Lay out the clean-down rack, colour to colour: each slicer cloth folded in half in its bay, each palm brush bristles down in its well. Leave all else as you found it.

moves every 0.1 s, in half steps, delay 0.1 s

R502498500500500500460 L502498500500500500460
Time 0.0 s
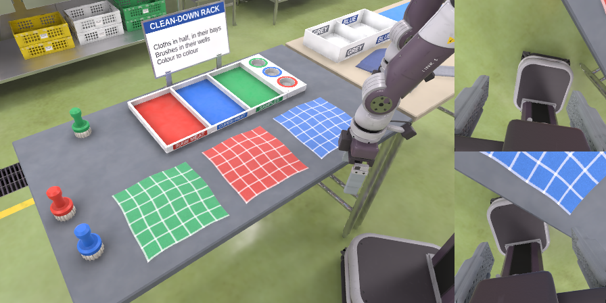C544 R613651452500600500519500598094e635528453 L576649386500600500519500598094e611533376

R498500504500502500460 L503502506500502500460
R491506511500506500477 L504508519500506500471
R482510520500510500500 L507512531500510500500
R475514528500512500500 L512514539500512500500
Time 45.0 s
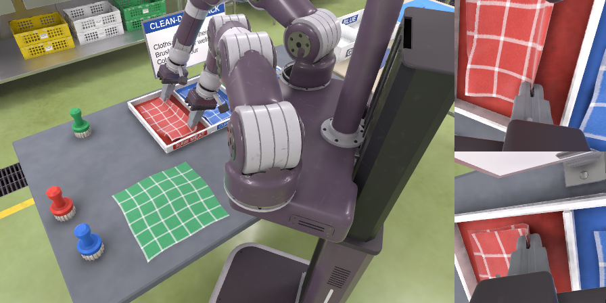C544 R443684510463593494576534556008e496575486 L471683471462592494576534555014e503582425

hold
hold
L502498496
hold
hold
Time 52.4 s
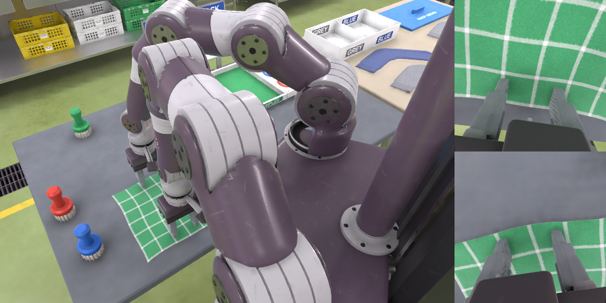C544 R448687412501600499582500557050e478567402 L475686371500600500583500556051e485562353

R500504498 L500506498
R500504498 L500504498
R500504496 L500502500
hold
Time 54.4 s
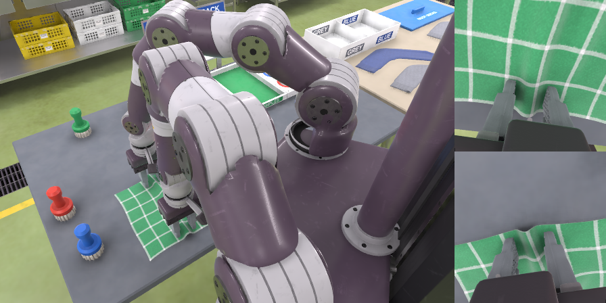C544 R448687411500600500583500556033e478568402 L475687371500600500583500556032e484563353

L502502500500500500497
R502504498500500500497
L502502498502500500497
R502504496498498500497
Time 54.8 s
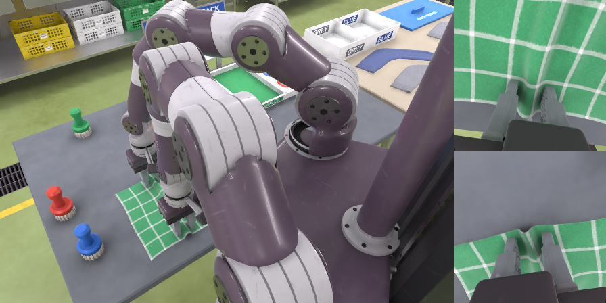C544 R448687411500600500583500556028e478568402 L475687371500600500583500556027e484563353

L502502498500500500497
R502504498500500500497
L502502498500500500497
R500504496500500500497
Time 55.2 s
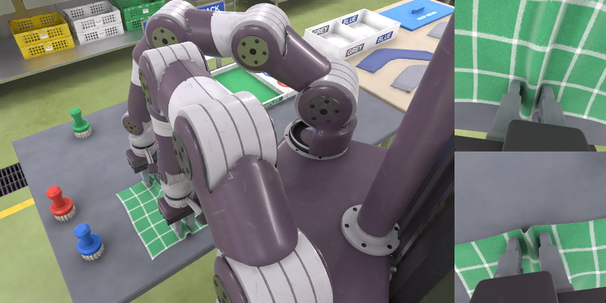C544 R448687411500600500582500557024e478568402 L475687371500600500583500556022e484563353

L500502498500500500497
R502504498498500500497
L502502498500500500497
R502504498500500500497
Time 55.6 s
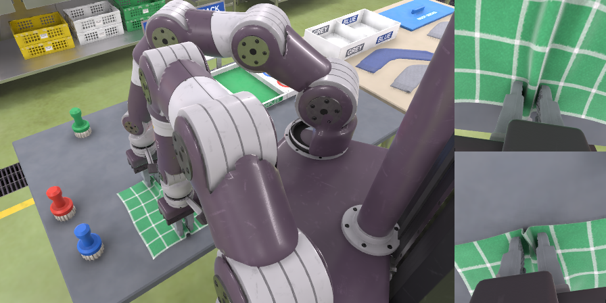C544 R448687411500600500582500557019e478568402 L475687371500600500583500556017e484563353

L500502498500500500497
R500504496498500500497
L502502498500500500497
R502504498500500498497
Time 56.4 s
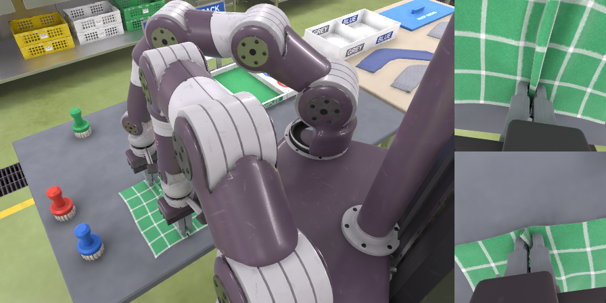C544 R448687411500600500583500556008e478568401 L475687371500600500583500556007e484563353

hold
hold
hold
R504502498500500500497 L500498498
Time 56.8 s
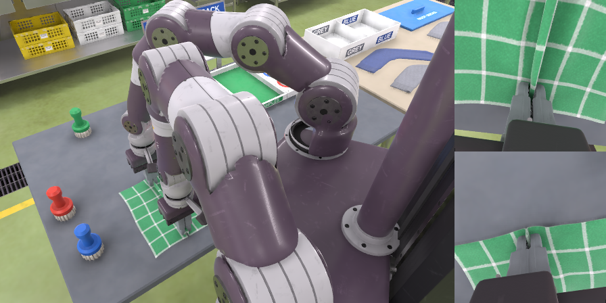C544 R447687411500600499583501556003e478568402 L475687371500600501583500557007e484563353

R504498498 L500496498
R504494500 L502490498
R504490500500500498505 L504486498
R502484498 L504484498
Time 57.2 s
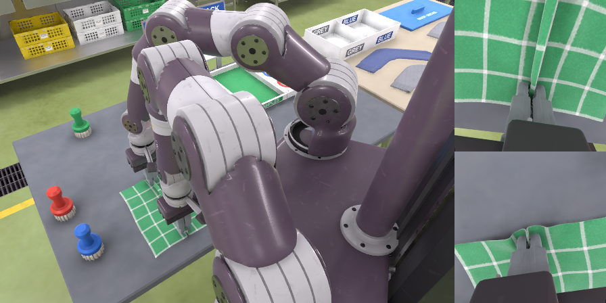C544 R448686411500600499583500556002e478567402 L475686371500600501583500556007e484561353

R500478496 L502482498
R500476496 L500478498
R502476498 L502476496
R500468500 L502470498
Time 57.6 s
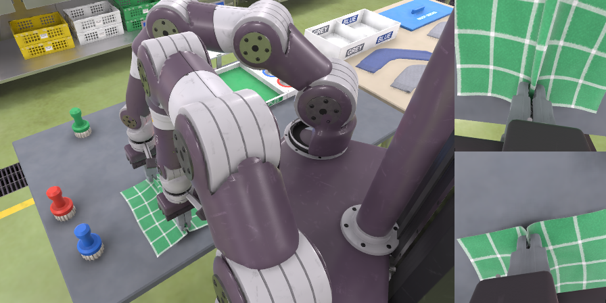C544 R448681411500600499583500556003e479563401 L475681371500600501583500556007e485558351

R502460500 L502464498
R502456498 L502456498
R502454498 L500452498
R502450498 L500452498498500500500
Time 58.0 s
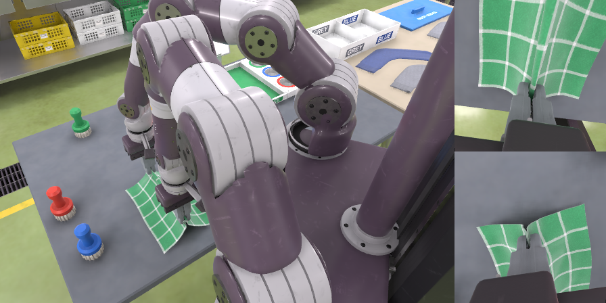C544 R448673411500600499583500556003e482555401 L475672371500600501583500556007e487550348

R502446500 L500450498
R502444498 L502446498
R502444496 L504444500
R500446498 L502448500
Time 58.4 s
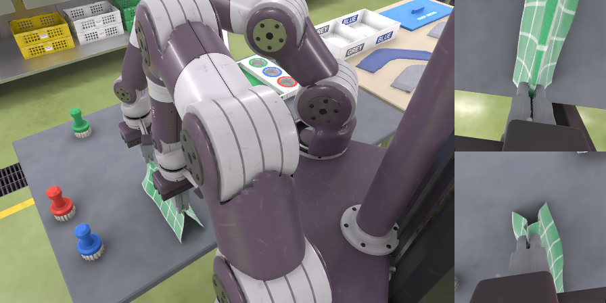C544 R448661411500600499583500556003e486546399 L475661372500600501583500556007e489541344

R500448500 L498452500
R498454500 L496456500
R498460498 L498458502
R500468498 L500462500
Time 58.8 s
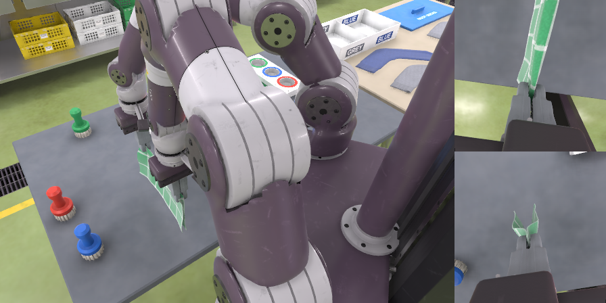C544 R448651411500600499583500556003e490540398 L475651372500600500583500556007e491534339

R502472498 L502470496
R504480498 L502480496
R502486498 L500486498
R500492498 L500492498
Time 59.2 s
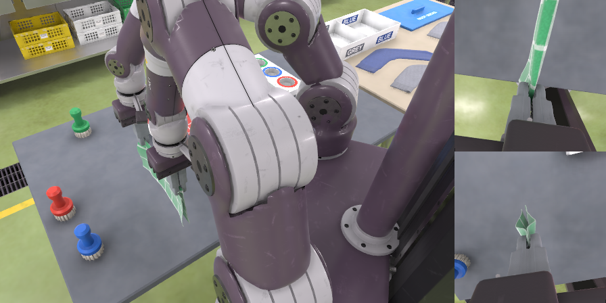C544 R448647411500600499583500556003e492538398 L475647372500600500583500556007e492531337

hold
hold
hold
hold
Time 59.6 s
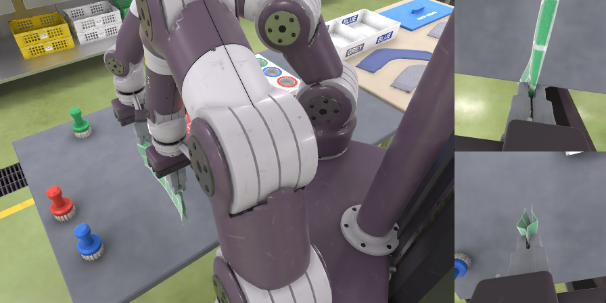C544 R448647411501600499583500556003e492537397 L475646372500600500583500556007e492531336

R502498498
hold
hold
hold
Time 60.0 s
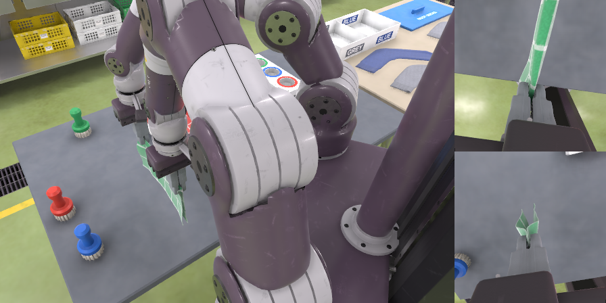C544 R448647411501600499583500556003e492537397 L475646372500600500583500556007e492531337

B500495498
B500487495
R504500502 B500478492
R505500507500500502500 B500469489
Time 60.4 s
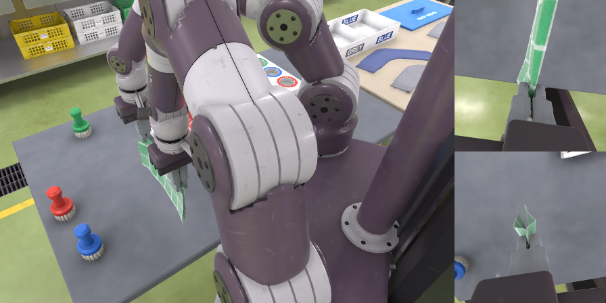C544 R450646417501600500583500555003e495537403 L477646376500600501583499555007e494531342

B500460486
B499452483
B499446481
B499440479
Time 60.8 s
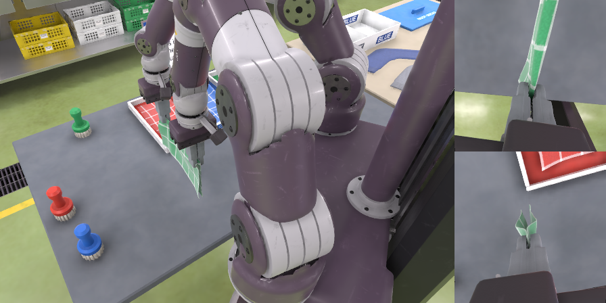C544 R462647440500600500586500551003e506537424 L487646399500600500586500551007e502531363

B499436477
B499433476
B499431476
B498430475
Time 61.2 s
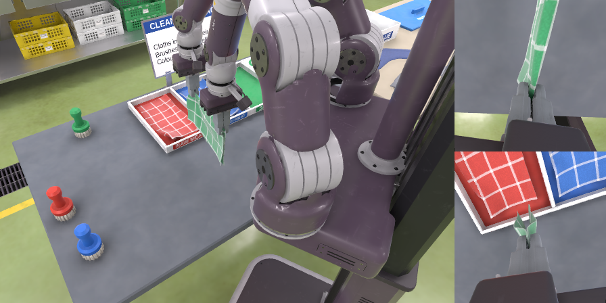C544 R481647472500600499589500545003e523537453 L503646429500600500589500545007e516531392

B498431475
B499434476
B499437478
B499441479
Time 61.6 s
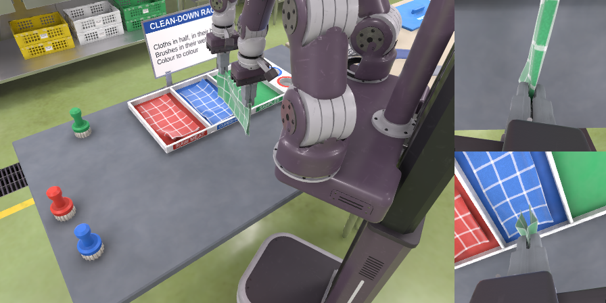C544 R503647503500600499592501538003e543537480 L521646459500600500592500538007e531531421

B499447481
B499454483
B500462486
B500470490
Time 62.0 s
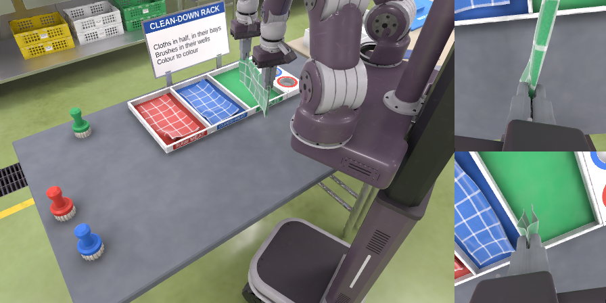C544 R520647524500600499594501534003e559537499 L536646479500600500594500534007e543531440

B500479493
B500488496
hold
hold
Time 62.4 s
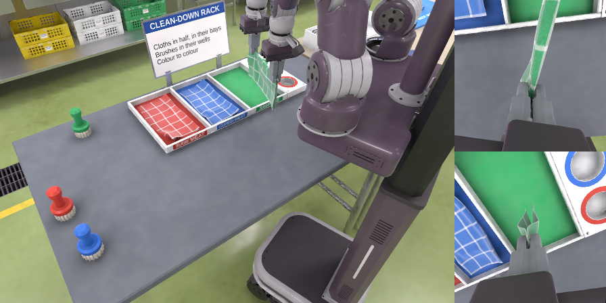C544 R525647530500600499595501532003e563537505 L540646485500600500595500532007e547531446

hold
hold
hold
hold
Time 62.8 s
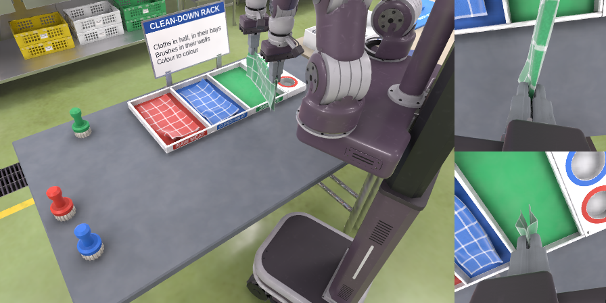C544 R524647530500600500595500532003e563537505 L540646484500600500595500532007e547531446

hold
hold
hold
hold
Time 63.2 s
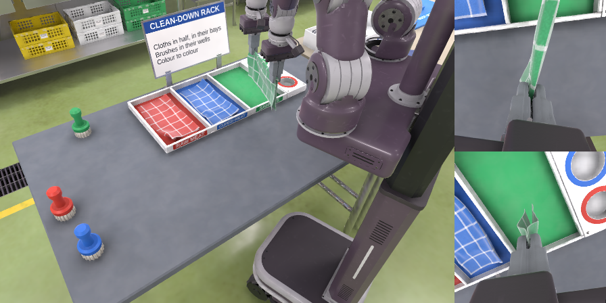C544 R524647530500600500595500532003e563537505 L540646484500600500595500532007e547531446

hold
hold
hold
hold
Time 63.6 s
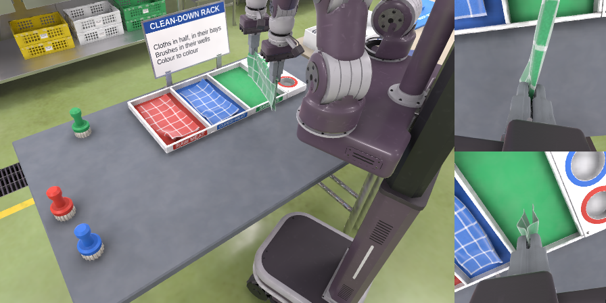C544 R524647530500600500595500532003e563537505 L540646484500600500595500532007e547531446

hold
hold
R487498505502496500500 L491500507502496500500
R473498511504492502500 L482500518504492502500
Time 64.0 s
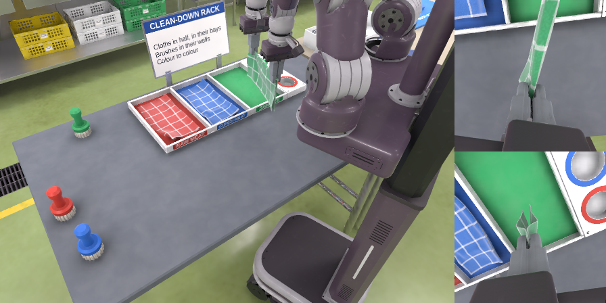C544 R523647530500600500594500533003e562538505 L539646485500600501594500533007e547532446

R458500516506490505500 L475502526506490505500
R450502519508488505500 L473504527508488505500
R448504521510486505500 L469504533510486505500
R445504523510486505500 L466504537510486505500
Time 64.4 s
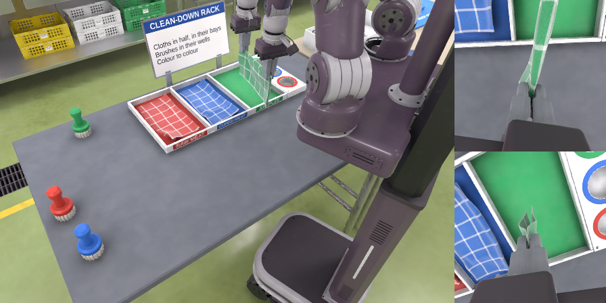C544 R513648535497600504591501542003e558542505 L533647492497600505591501542007e544534448

R443506526510486505500 L464504539510486505500
R443506528511484507500 L462504536510484505500
R443506526511484507500 L464504535510484505500
R447504523510486505500 L469506531510486505500
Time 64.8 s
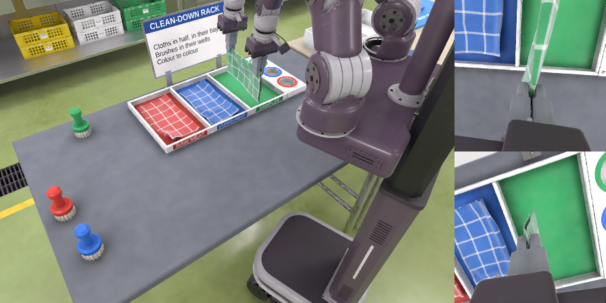C544 R501649541493599511586501552003e553550507 L525649500493599511586500552007e541538451

R454504518508488505500 L473508525508488505500
R461508512506490505500 L478508520508490505500
R471510507506492505500 L486508515506494503500
R482512502 L493508509504496502500
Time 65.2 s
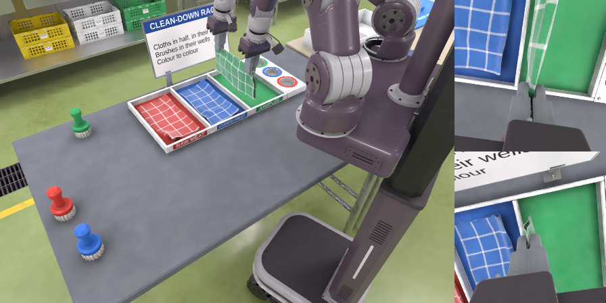C544 R492651544489598514581500558003e549556507 L520651505489598515582500558007e539541454

R490516499 L496512504
R496518498 L498518498
R500522498 L500524496
R500524498 L500528496
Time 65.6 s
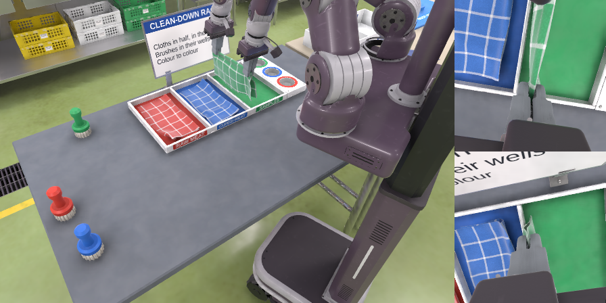C544 R491656544489598515581501558003e547560508 L519655506489598516581500559007e539544455

R500524498502498500500 L502526496
R502522496 L504520498
R506516499500500502500 L506516501500500502500
R510512503498500504500 L510512503498500504500
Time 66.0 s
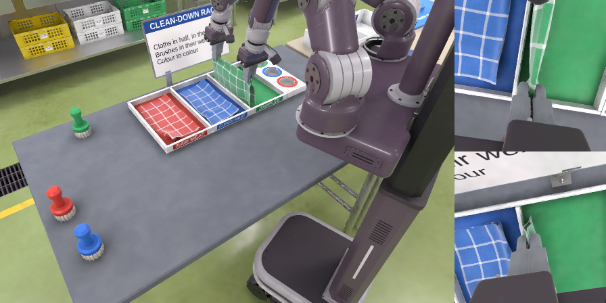C544 R491661544488598515581501559003e547563508 L520660506488598515581501559007e539548458

R515508510495500506500 L515508508495500506500
R519508514495500508500 L519510510495500506500
R523510514495500508500 L523512512495500508500
R525512515495500508500 L525512513495500508500
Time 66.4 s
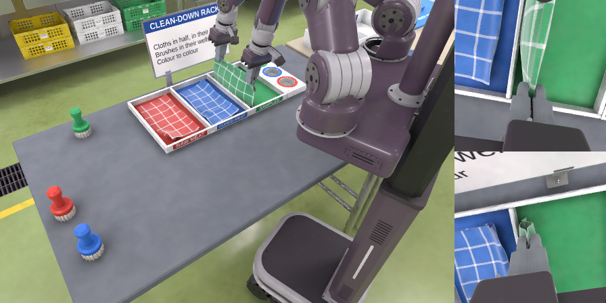C544 R494663547484598511581506559003e549563512 L523663508484598512581506559007e542551460

R524514517495500508500 L525516515495500508500
R524514517495500510500 L525518515495500508500
R524518517493500509500 L525520515495500510500
R522518516493500509500 L525520515495500510500
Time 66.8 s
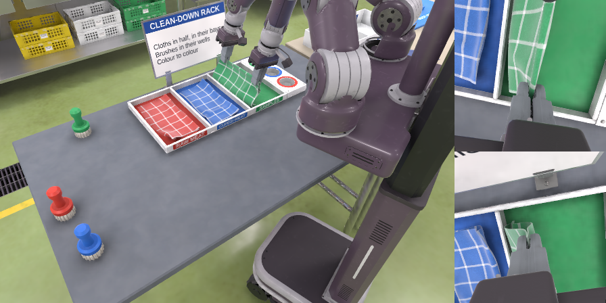C544 R500667551478597507580514558003e553563517 L528667512478597507580514558007e548557464

R521518516493500509500 L523518514493500509500
R523518514495500510500 L521518514493500509500
R523520512495500510500 L521520514495500510500
R521522510493500509500 L521522510495500510500
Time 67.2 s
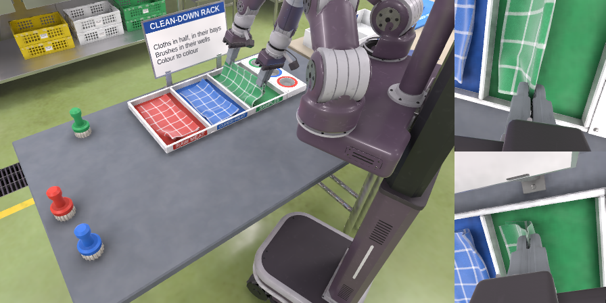C544 R504672555471596502579522557003e557566521 L533672516471596502579523558007e553565468

R519524510493500509500 L521522508495502510500
R519524510495500510500 L521522510495502508500
R517524510495500510500 L517522510495500508500
R517524508495500510500 L515524508495500508500
